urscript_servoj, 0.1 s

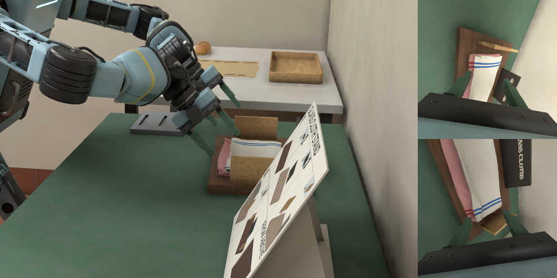R joints 94 36 -90 101 34 -68 -16, 612 -155 104, 67 2 -75, 75 2 67, 70. L joints 96 25 -91 98 33 -75 -7, 602 81 114, 67 0 -74, 74 2 67, 70. Torso joints 453. Base. Camera 702 -1733 579, -7 96 -29, 100 9 3
servoj([1.6331, 0.6322, -1.5632, 1.7608, 0.5933, -1.1795, -0.2713]) # right
rq_move(93) # right
servoj([1.6710, 0.4354, -1.5954, 1.7135, 0.5788, -1.3157, -0.1223]) # left
rq_move(94) # left
set_torso([0.453])
set_base([0.000, 0.000, 0.0000])

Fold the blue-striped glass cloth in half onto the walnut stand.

servoj([1.7037, 0.6586, -1.5143, 1.8556, 0.7280, -1.3010, -0.2995]) # right
rq_move(89) # right
servoj([1.7341, 0.4588, -1.5368, 1.8065, 0.7069, -1.4234, -0.1559]) # left
rq_move(91) # left
